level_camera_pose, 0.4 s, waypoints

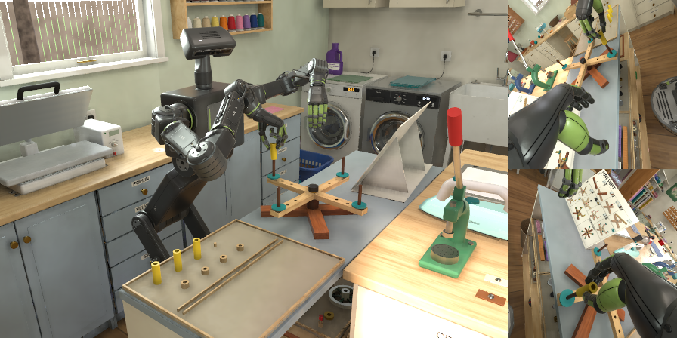R 55 466 1413, 6 100 -2, 98 -6 18, 13, tips 16 33 124, 23 61 125, 6 61 125, -10 43 57, -21 41 52. L 221 457 1671, -1 100 0, 12 0 99, 72, tips 15 -3 124, 21 -90 125, 4 -90 126, -12 -91 121, -28 -93 108. Base. Camera 663, -1 36 93, 100 2 0
R514617603506600498598494518013t500500500i500500500m500500500r500500500l500500500 L555614668499600500512500599072t500500500i500500500m500500500r500500500l500500500 B500500500

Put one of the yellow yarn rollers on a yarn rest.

R514617603505600498598495518000t499505499i500499499m500497499r500499500 Lt500500501
